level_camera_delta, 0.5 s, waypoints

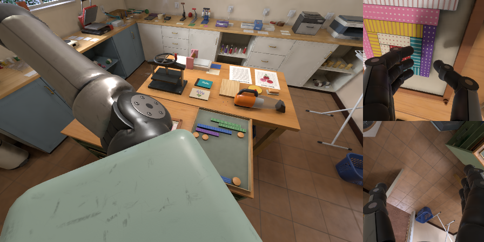R 462 286 -247, 0 100 0, -44 0 90, 126, tips 0 -75 145, 23 74 147, 0 74 147, -23 74 147. L -246 654 457, 18 98 -4, -95 18 25, 33, tips 0 27 145, 23 -25 147, 0 -25 146, -23 -25 146. Base. Head 64 52. Camera 728, 0 79 62, 100 0 0

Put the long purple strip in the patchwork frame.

R499500501 L601496507500558501502t500501500i500500500m500500500r500499500 B500500500 E500500
